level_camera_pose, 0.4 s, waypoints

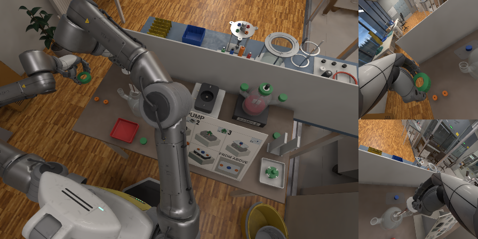R -219 568 493, 0 100 -1, 81 0 59, 6, tips 17 40 133, 25 60 135, 6 63 135, -11 46 60. L -456 693 534, 0 100 0, -23 0 -97, 50, tips 13 -16 134, 26 -82 135, 6 -81 135, -11 -47 60. Base. Camera 931, -1 91 41, 100 2 0
R445642373500600499581500559006t500500500i500500500m500500500r500500500 L386673383500600500477500403050t500500500i500500500m500500500r500500500 B500500500

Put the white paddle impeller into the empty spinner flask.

R445644373500600500581500559000t494516494i498493497m500489494r500499501 L386673383500600500477500403034t502472494i498515497m500512497r500501500
